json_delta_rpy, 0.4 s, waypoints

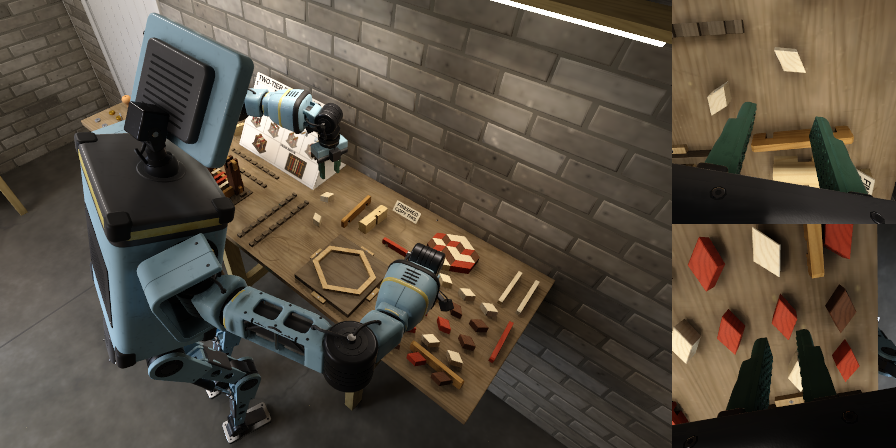R 494 -430 104, 0 -1 -100, -96 -29 0, 22. L 568 111 153, 0 0 -100, 100 0 0, 46. Base. Camera 10 -810 1076, 36 57 -74, 85 -53 0

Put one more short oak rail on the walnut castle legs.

{"right": {"position": {"x": 0.1, "y": 0.8, "z": 0.2}, "rotation": {"roll": -0.1, "pitch": 0.0, "yaw": 0.0}}, "left": {"position": {"x": -0.5, "y": 1.1, "z": -0.2}, "rotation": {"roll": -0.1, "pitch": 0.0, "yaw": 0.0}}, "base": {"forward": 6.1, "left": -43.7, "turn_left": -2.0}}
